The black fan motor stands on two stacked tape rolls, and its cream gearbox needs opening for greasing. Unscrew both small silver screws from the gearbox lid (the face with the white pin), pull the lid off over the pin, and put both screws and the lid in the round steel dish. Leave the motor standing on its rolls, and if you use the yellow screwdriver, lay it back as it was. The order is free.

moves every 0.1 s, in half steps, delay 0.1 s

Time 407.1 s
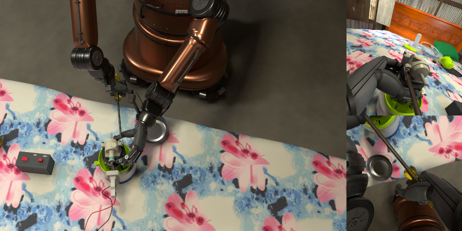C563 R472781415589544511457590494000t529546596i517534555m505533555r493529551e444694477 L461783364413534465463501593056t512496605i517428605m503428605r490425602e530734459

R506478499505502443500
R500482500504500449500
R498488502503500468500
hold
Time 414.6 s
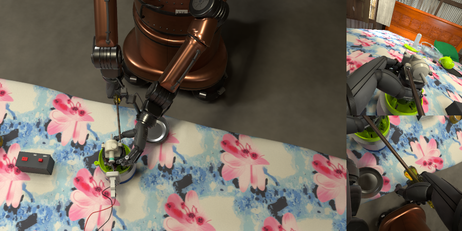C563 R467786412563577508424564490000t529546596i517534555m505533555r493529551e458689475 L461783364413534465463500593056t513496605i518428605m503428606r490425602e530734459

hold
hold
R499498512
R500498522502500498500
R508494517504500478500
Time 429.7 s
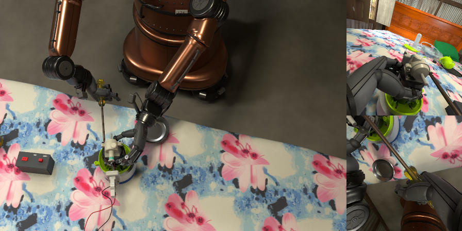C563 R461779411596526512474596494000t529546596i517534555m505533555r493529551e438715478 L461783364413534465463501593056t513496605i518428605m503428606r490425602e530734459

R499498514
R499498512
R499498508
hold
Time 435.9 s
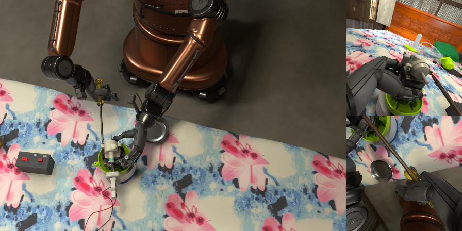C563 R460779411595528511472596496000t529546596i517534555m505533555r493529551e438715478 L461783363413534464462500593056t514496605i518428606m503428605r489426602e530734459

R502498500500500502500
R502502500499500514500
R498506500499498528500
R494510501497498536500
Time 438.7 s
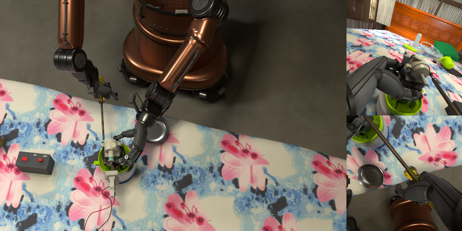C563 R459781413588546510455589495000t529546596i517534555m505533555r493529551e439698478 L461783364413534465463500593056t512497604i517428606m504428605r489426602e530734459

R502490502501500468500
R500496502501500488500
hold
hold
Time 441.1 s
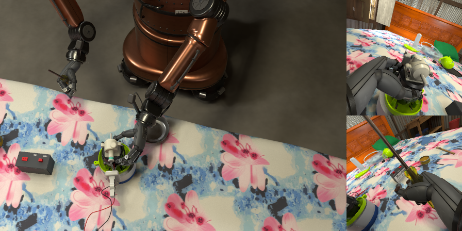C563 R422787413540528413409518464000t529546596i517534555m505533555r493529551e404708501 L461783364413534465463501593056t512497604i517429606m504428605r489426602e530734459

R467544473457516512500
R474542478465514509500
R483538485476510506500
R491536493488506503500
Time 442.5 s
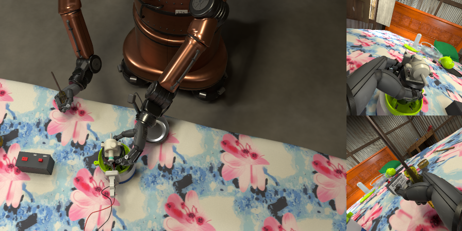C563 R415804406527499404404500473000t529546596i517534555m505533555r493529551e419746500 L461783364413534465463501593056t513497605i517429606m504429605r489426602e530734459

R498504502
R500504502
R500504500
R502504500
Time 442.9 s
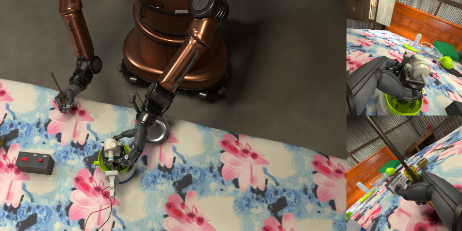C563 R415805406527499404404500473000t529546596i517534555m505533555r493529551e420747500 L461783364413534465463501593056t513497605i517429606m504429605r489426602e530734459

R502504500
hold
R500498502 L500498500500500500500
hold
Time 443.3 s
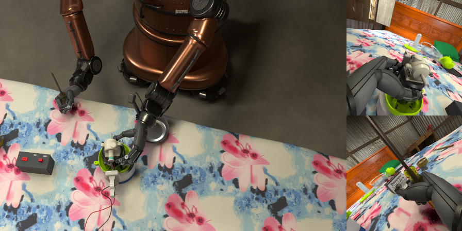C563 R415806406527499404404500473000t529546596i517534555m505533555r493529551e421747500 L461783364413534465463501593056t512497605i517429606m504428605r489426602e530734459

hold
hold
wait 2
R500500500t491489507i500503498m499501498r498504498
Rt484475507i500504497m498502497r498504499
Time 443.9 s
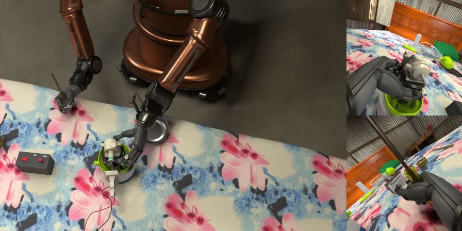C563 R415806407527499404404500473000t529546596i517534555m505533555r493529551e420747500 L461783364413534465463501593056t513497605i517429606m503429605r489426602e530734459

Rt485472505m498503496r498505499
Rt487464502i500503496m498503495
Rt491466500i501502494m499502494
Ri501501493m500502493
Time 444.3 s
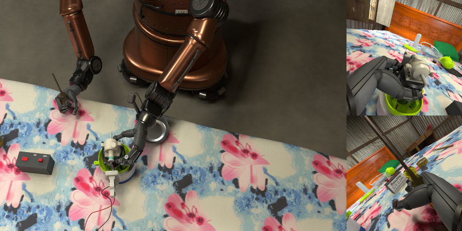C563 R415806406527499404404500473009t512512604i517535556m503534556r491529552e420747500 L461783364413534465463501593056t513497605i517429606m503429605r489426602e530734459

Rt497485498i501501492m502501492r501504497
Ri501501492m503502492r501504496
Rm503502492r502504496
Ri500502494
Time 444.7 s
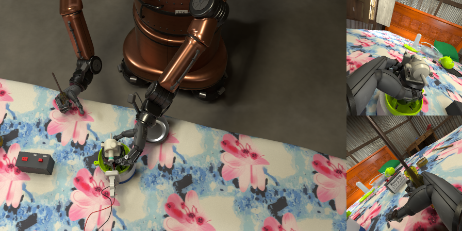C563 R415806406527499404404501473028t507492603i518533554m505533554r492529550e420747500 L461783364413534465463501593056t513497605i517429606m503429605r489426602e530734459

hold
hold
R500500500
R500502500
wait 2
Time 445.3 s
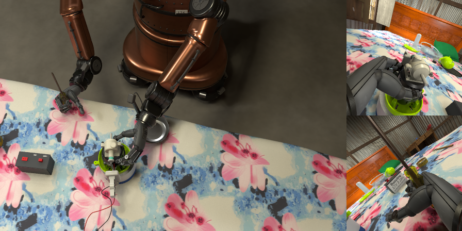C563 R415806406527499404404500473028t507491602i517533554m506532554r494528550e420747500 L461783364413534465463501593056t513497605i517429606m503429605r489426602e530734459

hold
hold
R502502500498500498500
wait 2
R502500502
R502498502
R500498502
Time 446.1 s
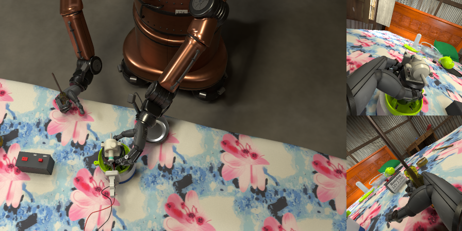C563 R415806406527500404404500473028t507491602i517532554m506532554r494528550e420747500 L461783364413534465463501593056t513497605i517429606m503429605r489426602e530734459

hold
hold
Rt494501500i500497504m500497505r500498506
Rm500501510r500501510
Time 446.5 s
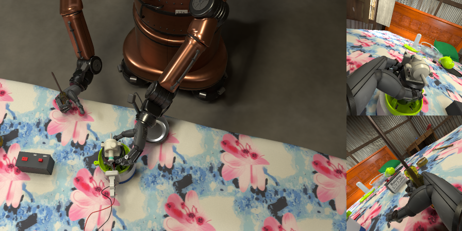C563 R415806406527499404404501473028t507491602i517532554m506532554r494528550e420747500 L461783364413534465463501593056t513497605i517429606m503429605r489426602e530734459

Ri501499507m500501510r499501511
Ri501503510m499503511r498502511
Ri501503511m499504511r498503511
Ri500504510m498505511r498504511
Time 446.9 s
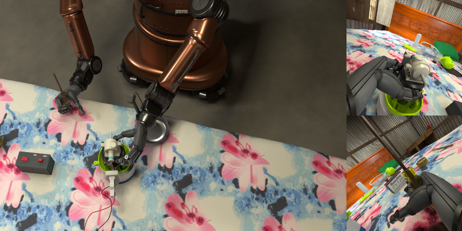C563 R415806407527499404404501473027t502492602i518530562m506532565r493528562e420747500 L461783364413534465463501593056t513497605i517429606m503429605r489426602e530734459

Rt500501500i500506510m499506511r499506511
Ri500507510m499507510r499507511
Ri500508509m499509510r499508510
Ri499509509m499510509r500510510
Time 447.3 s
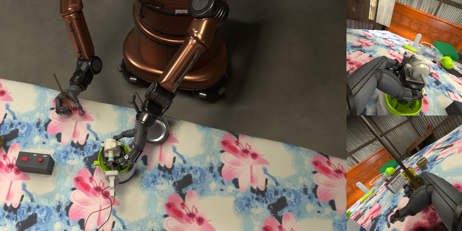C563 R415806407527499404404501473032t502493602i519537575m505539579r491534576e420747501 L461783364413534465463501593056t513497605i517429606m503429605r489426602e530734459

Ri499509508m500511509r500511509
Ri500507507m500512508r500512508
Rt510506502i500511513m500522514r500523514
R498500504t510497501i500528520m499538515r499538515
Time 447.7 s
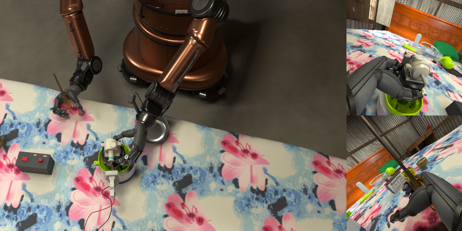C563 R415806407527499404404501473043t502493602i518547586m504551591r491547588e420747501 L461783364413534465463501593056t513497605i517429606m503429605r489426602e530734459

R499500508t509495500i500537515r499535511
R497498510t504494499i500530507r499524503
R497498510r500511499
Ri500506499
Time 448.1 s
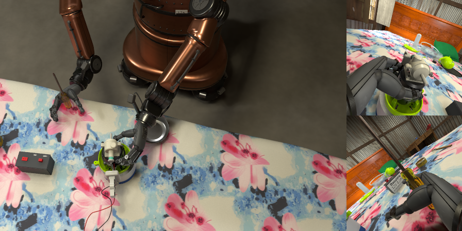C563 R415806408527499404404501473080t512490603i518583605m503588606r490586603e419747501 L461783364413534465463501593056t513497605i517429606m503429605r489426602e530734459

hold
R500498502
hold
hold
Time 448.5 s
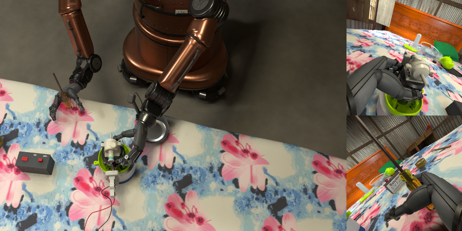C563 R415806409527499404404501473080t513489603i518589604m503589606r490590602e419747501 L461783364413534465463501593056t513497605i517429606m503429605r489426602e530734459

hold
hold
R494494521
R488486543
R488472545
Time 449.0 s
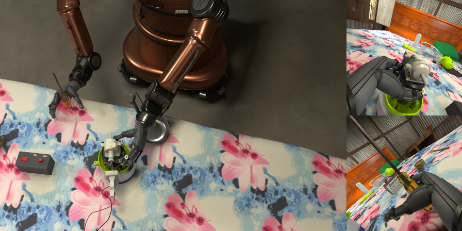C563 R413805412527499404404501473080t513489603i518589604m503589606r490590602e417746502 L461783364413534465463501593056t513497605i517429606m503429605r489426602e530734459

R491458539
R493434529
R495410516
R497392510
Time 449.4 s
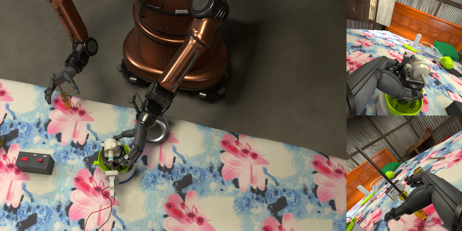C563 R411793420527499404404501473080t513489603i518589604m503589606r490590602e407735506 L461783364413534465463501593056t513497605i517429606m503429605r489426602e530734459

R499382506
R500380504
R500380504
R502386502500498498500
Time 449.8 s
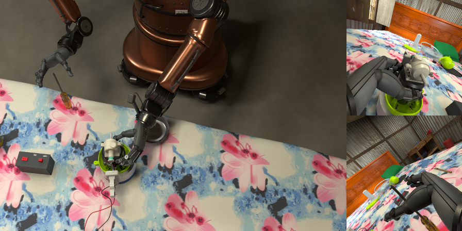C563 R411768421527499404404501473080t513489603i518589604m503589606r490590602e398714509 L461783364413534465463501593056t513497605i517429606m503429605r489426602e530734459

R508396497501498494500
R521416488507500483500
R534438479512502473500
R545458470517502464500
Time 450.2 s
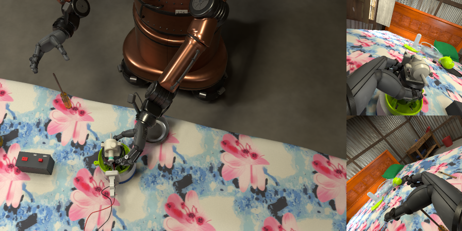C563 R414747419527501404404511473080t513489603i518589604m503589606r490590602e397694513 L461783364413534465463501593056t513497605i517429606m503429605r489426602e530734459

R555474463522500458500
R558486457524500454500
R558496453522502452500
R555516447522502452500
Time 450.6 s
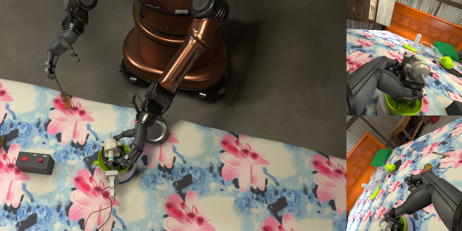C563 R426743411527508404413545479080t513489603i518589604m503589606r490590602e402684510 L461783364413534465463501593056t513497605i517429606m503429605r489426602e530734459

R555536441524500454500
R552552435524500454500
R552560431524502454500
R550566429524502454500
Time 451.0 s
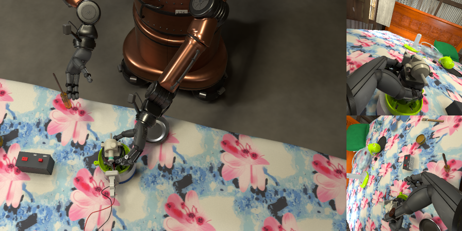C563 R438752397530515406435576491080t513489603i518589604m503589606r490590602e408686500 L461783364413534465463501593056t513497605i517429606m503429605r489426602e530734459

R548566431522502456500
R543562438519502462500
R535556445515500471500e560544450
R522550452508500481500e549548465
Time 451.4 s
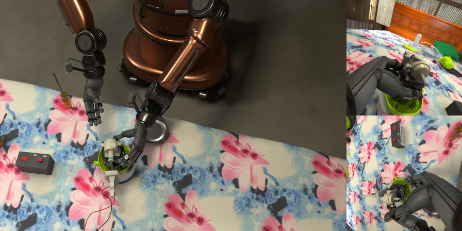C563 R449767383535520408462592505080t513489603i518589604m503589606r490590602e421695487 L461783364413534465463501593056t513497605i517429606m503429605r489426602e530734459

R509542463503502492500e536552475
R504524482
R502508496502500498500 Li500519497m499509499r500504501
hold
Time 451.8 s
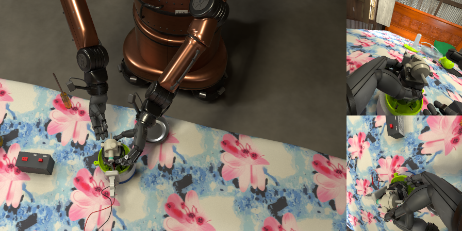C563 R451774376536520409468594508080t513489603i518589604m503589606r490590602e429705482 L461783364413534465463501593056t513497605i517429606m503429605r489426602e530734459

hold
hold
Ri499500500m500495500r500498500
Ri498500500m500474496r499483501
Ri496500499m501454479r500456490
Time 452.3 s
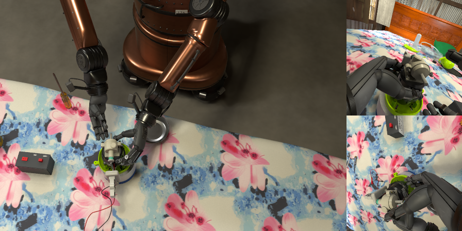C563 R451774376536520409468594508080t513489603i517589604m503586606r490589602e429705482 L461783364413534465463501593056t513497605i517429606m502429605r489426603e530734459

Rm502456465r502447465
Ri497500499m503473463r502462456
Rr502485467
Rm500498490
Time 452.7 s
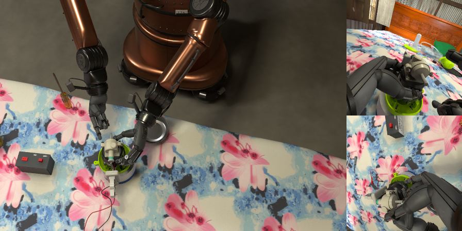C563 R451774376536520409468594509059t513489603i513586605m505537569r491533566e429705482 L461783364413534465463501593056t513497605i517429606m502429605r489426603e530734459

Rm500500496r500500495
Rr500501496
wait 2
Rt500502501i500501500 Lr501503500
Rt500509500i499493497
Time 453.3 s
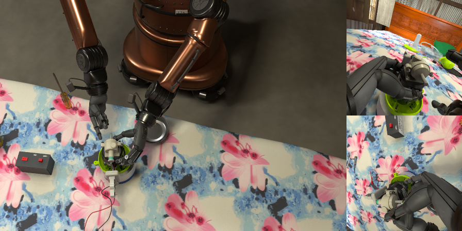C563 R451774376536520409468594508059t513489603i513585605m505537563r492534556e429705482 L461783364413534465463501593056t513497605i517429606m502429605r489426603e530734459

Rt500514496i500488491
Rt500515490i500488489
Rt500512487i501490488
Rt501510490i501491493
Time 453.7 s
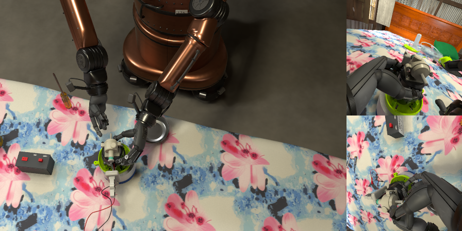C563 R451774376536520409468594509036t513505598i513572596m505537563r492534556e429705482 L461783364413534465463501593056t513497605i517429606m502429605r490426603e530734459

Rt501511495i501490497
Rt501510498i501489499
Rt501512499i501488500
Ri501495500
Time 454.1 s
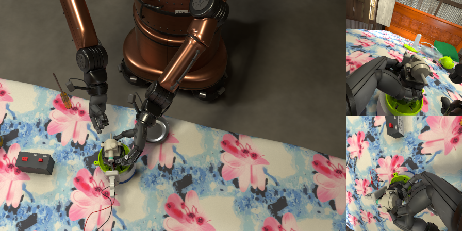C563 R451774376536520409468594509018t514517591i514559591m505537563r492534556e429705482 L461783364413534465463501593056t513497605i517429606m502429605r490426603e530734459

Ri500495500
Rt500504500i500497500
Rt500498500i501497499r500500499
Rt500505497i502489495m500500498r500500498
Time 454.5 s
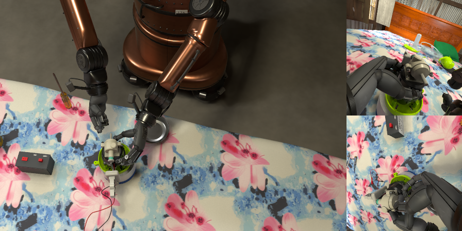C563 R451774376536520409468594509007t514525590i515553592m505537562r492534556e429705482 L461783364413534465463501593056t513497605i517429606m502429605r490426603e530734459

Rt500501500i500499500m499500500r500500499
Rt501508497i501493497m500500499r500500499
Rt500499501i499504502m500500501r500500501
Rt500499501i499504502
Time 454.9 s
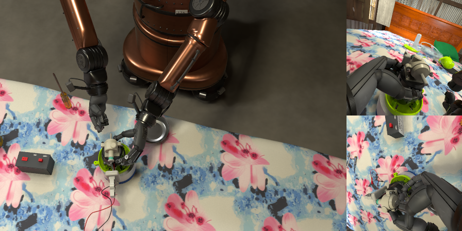C563 R451774376536520409468594509000t515529589i516547589m505537562r492534554e429705482 L461783364413534465463501593056t513497605i517429606m502429605r490426603e530734459

hold
hold
R501504488498502502500
R502508478498504502500
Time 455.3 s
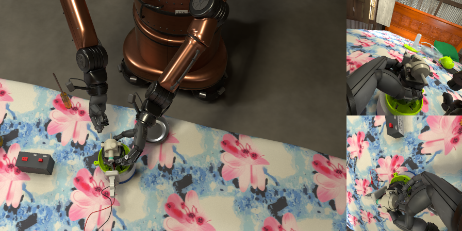C563 R451774376536520409468594508005t515527590i515552592m505537562r492534555e429705482 L461783364413534465463501593056t513497605i517429606m502429605r490426603e530734459

R504508478 Lt502467495m501509499r499503500
R502504482500502500500
R503502484
R505500486
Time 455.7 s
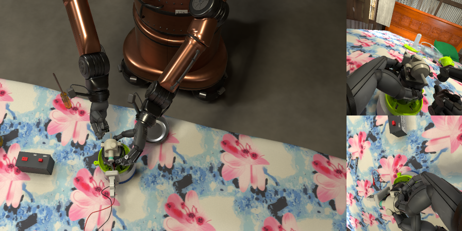C563 R452776371534520408468594509005t515527590i515552592m505537562r492534555e433710480 L461783364413534465463501593056t512497604i517429606m503429605r489426603e530734459

hold
hold
R498500500
hold
